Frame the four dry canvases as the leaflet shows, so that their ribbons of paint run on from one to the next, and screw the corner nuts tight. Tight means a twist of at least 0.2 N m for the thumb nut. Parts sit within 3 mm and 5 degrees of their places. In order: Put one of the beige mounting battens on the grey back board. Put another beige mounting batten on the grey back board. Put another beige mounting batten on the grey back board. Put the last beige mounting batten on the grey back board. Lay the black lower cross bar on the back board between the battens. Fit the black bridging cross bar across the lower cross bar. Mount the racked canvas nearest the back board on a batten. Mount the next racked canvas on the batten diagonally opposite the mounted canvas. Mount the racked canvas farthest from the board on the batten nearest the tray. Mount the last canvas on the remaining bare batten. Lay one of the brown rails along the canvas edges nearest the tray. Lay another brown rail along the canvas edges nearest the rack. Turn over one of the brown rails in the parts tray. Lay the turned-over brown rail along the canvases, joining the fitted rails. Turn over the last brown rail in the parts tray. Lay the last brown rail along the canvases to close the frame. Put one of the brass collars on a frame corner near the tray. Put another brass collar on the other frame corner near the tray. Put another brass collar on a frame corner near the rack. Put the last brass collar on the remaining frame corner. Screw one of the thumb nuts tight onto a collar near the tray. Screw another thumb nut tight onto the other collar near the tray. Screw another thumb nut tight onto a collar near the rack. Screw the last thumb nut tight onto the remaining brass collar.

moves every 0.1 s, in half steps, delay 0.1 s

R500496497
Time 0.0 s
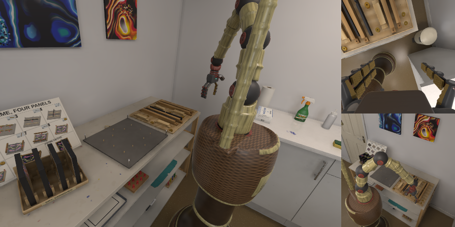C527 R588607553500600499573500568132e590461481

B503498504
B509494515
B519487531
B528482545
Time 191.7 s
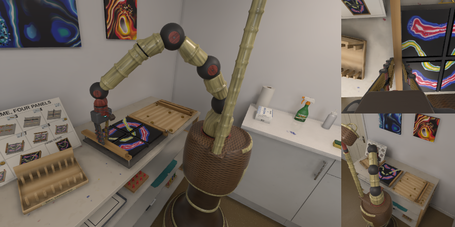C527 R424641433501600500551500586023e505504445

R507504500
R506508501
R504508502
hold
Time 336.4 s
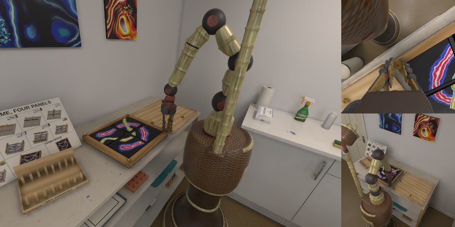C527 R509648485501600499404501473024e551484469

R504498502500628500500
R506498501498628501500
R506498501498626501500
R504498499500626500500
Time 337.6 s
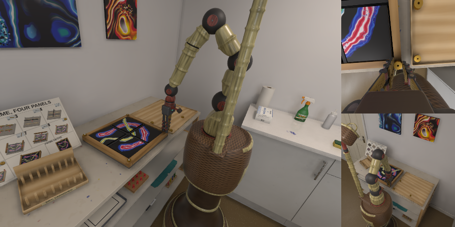C527 R509648486500600501570500571024e551484469

R503498498498628501500
R503498498498626501500
R502498499499626503500
R502498499499626503500
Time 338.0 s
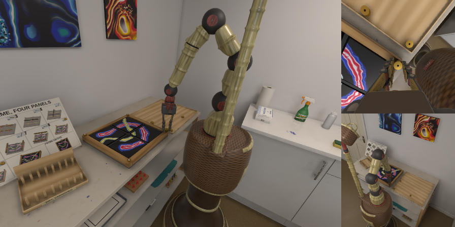C527 R510648486501600501600499491024e551484469

R502498499499628503500
R502498499499628503500
R502498499499626503515
R503498501499626503509
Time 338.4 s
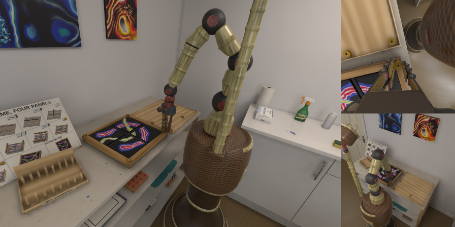C527 R510648485501600501557500418024e551485469

R503498501499618503500
R503498501501578502500
R503498501500534500500
hold
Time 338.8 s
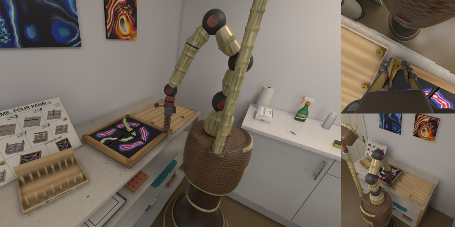C527 R510648485501600500493501400033e551485469

R501496502
hold
hold
hold
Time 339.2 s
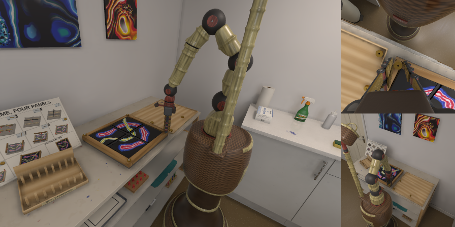C527 R510648485501600500492500400033e551485469

R503498501501450502500
R503498501501402502500
R504498499500376500500
R503496501500374500500
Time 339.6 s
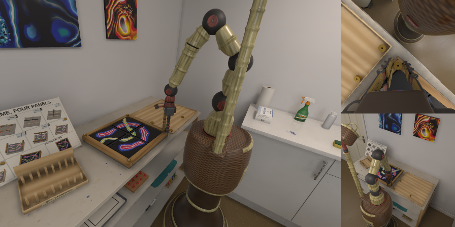C527 R510648485500600501534501406033e551485469

R503496501502372499500
R501496502502372499500
R503498501500374500500
R503498501500374500500
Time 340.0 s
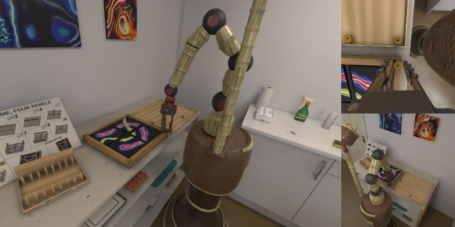C527 R510648485500600501594500466033e551484469

R503498501500374500500
R501496502500372500500
R503498501500374500500
R503498501500374500500
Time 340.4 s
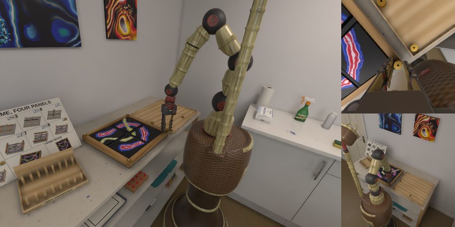C527 R510648485499600500586500550033e551484469

R503498501500374500500
R503496501500372500500
R503496501501372502500
R503496501501374502500
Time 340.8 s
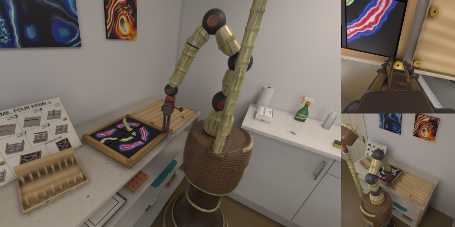C527 R510648485500600499517501599033e551484470

R503498501503374501500
R501498502502374499500
R503498501502372499500
R503496501500372500500
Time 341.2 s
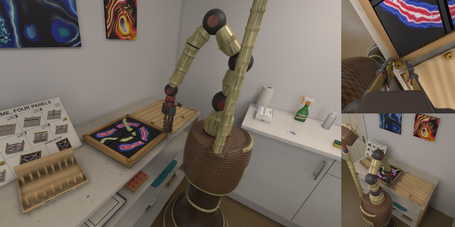C527 R509648485500600499427500569033e551485470

R504496499500372500500
R503496501500374500500
R503498501500374500500
R503498501501374502480
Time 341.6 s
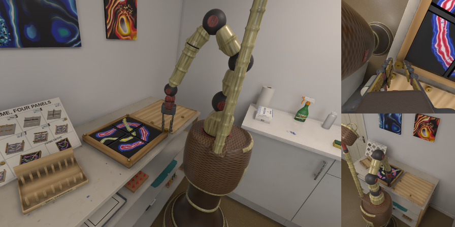C527 R510648485501600499401501488033e552485469

R503498501501374502500
R503496501500382500500
R503496501500422500500
R501498502500474500500
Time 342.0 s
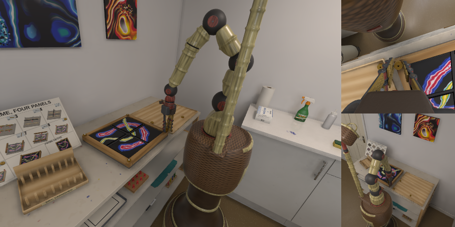C527 R509648485501600500437500423025e552485469

R504498502500542500500
R504498502500594500500
R504498502500624500500
R504498502500630500500
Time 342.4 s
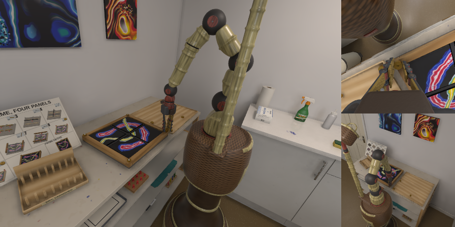C527 R509648485501600499412500452024e552485469

R504498502498630501500
R506498501498628501500
R506498501500630500500
R504498499500630500500
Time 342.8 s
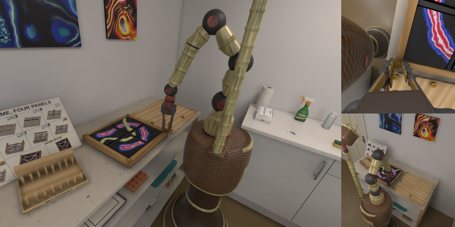C527 R509648485500600499411500547024e552485470

R504498499500630500500
R504498499498628501500
R504498499498628501500
R504498499498628501500
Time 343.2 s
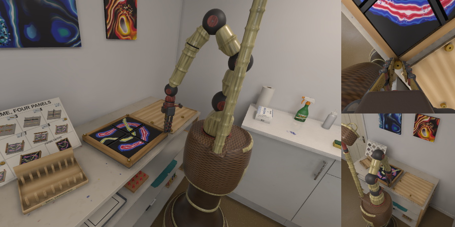C527 R509648486499600500479500598024e552485469

R504498499498628501500
R504498499498630501500
R503498498498630501500
R503498498498628501500
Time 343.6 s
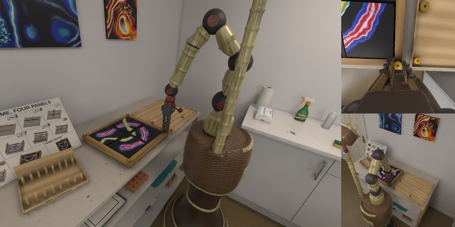C527 R510648486499600501554500584024e552484469

R503498498498628501500
R503498498497628502500
R502498499497628502500
R502498499498628501500
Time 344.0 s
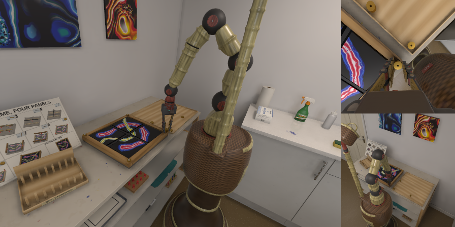C527 R510648486500600501599500513024e551484469

R502498499499628503500
R502498499499628503500
R502498499499628503500
R503498501498628501514
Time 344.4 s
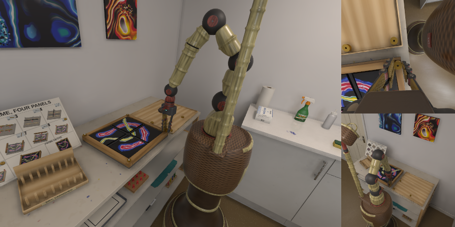C527 R510648485501600501573500432024e551485469

R503498501498628501509
R503498501500620500500
R503496501500578500500
R503496501501532502500
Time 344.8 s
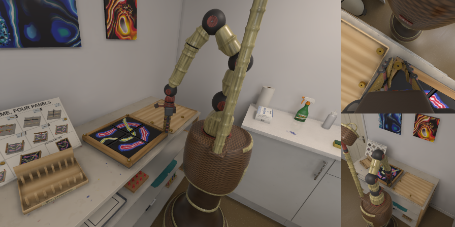C527 R510649485501600500495500400033e551485469

hold
R503498501500500500500
hold
hold
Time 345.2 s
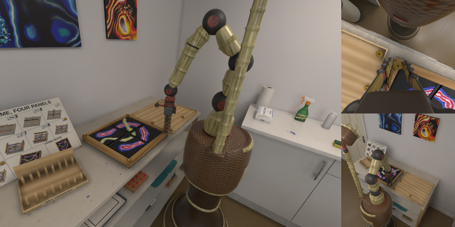C527 R510649485501600500492500400033e551485469

hold
hold
R503496501500452500500
R503498501500402500500
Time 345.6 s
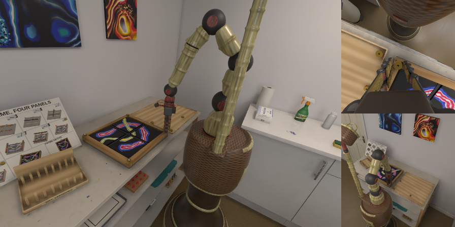C527 R510649485501600500493500400033e551485469

R503498501500374500500
R503498501500374500500
R503496501500374500500
R503496501500372500500
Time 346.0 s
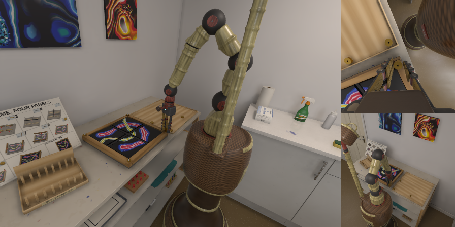C527 R510649485501600501577500437033e551485469

R503498501500372500500
R503498501500374500500
R503498501500374500500
R501496502501372502500
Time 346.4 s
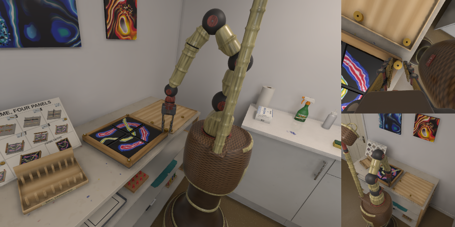C527 R510649485500600501598500519033e551485469

R501496502501372502500
R503498501500374500500
R503498501502374499500
R503498501502372499500
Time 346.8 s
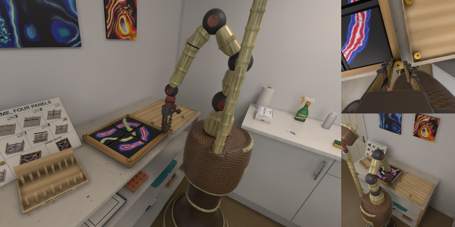C527 R510649485499600500548500588033e551485469

R503496501500372500500
R503496501500374500500
R503498501500374500500
R503498501500372500500
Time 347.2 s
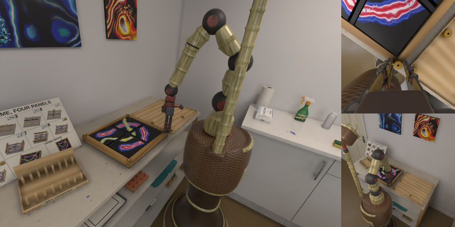C527 R510648485499600499473501596033e552485470

R503498501500372500500
R503496501501374502500
R503498501501374502500
R503496501503372501500
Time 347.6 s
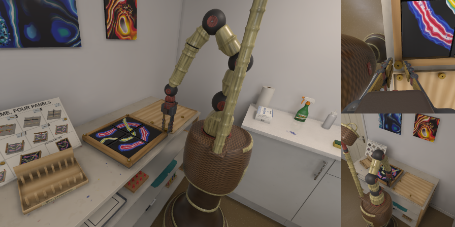C527 R510649485500600499405500531033e552485470

R503496501502372499500
R503496501500374500467
R503498501500374500500
R503498501500382500500
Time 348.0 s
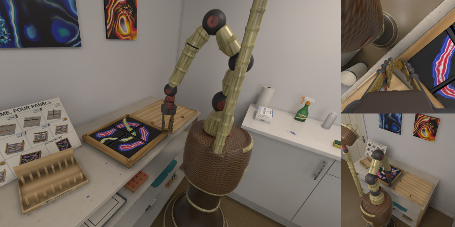C527 R510649485501600499415500447033e552485469

R503498501500422500500
R503496501500474500500
R501496502501542502500
R503496501501594502500
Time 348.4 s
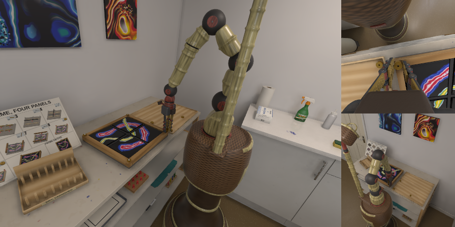C527 R510649485501600500436501423025e551485469

R504496502498622501500
R504496502498628501500
R504496502498626501500
R504496502500626500500
